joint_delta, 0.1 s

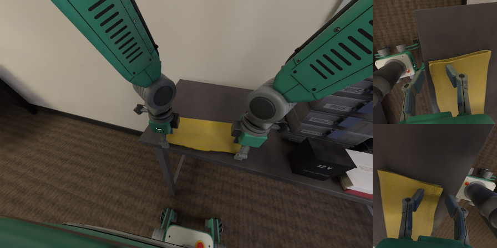R joints 152 -10 27 127 -23 -20 140, 371 -116 749, 10 0 -99, -99 1 -10, 48. L joints 153 -11 24 128 -15 -18 130, 371 128 750, 11 0 -99, 99 -1 11, 48. Torso joints 227. Base. Camera 121 15 1113, 67 12 -74, 18 -98 0

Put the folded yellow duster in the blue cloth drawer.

R492524517508509462495502 L494521515506507459496502 T499 B500500500
